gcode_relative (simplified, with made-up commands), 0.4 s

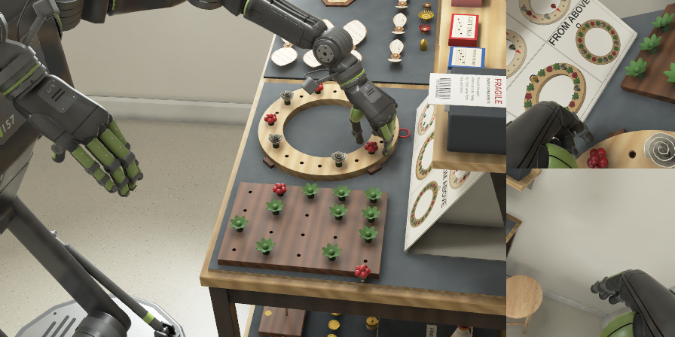R 446 -228 499, 0 0 -100, 100 0 0, 96, tips 15 -12 123, 21 106 124, 4 106 125, -13 107 122, -28 104 102. L 601 408 48, 2 -1 -100, -96 28 -2, 32, tips 15 -15 125, 15 -79 126, 6 -44 73, -10 -41 64, -22 -40 57. Base. Camera 1036 -837 1217, -37 63 -68, 90 43 -9

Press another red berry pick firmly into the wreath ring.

T2 G91 G1 X-2.4 Y-1.7 Z18.9 A0.0 B0.0 C0.0 S31.2
T2 M100 (ring) 0.0 -0.1 1.4
T2 M100 (little) -0.4 0.2 1.4
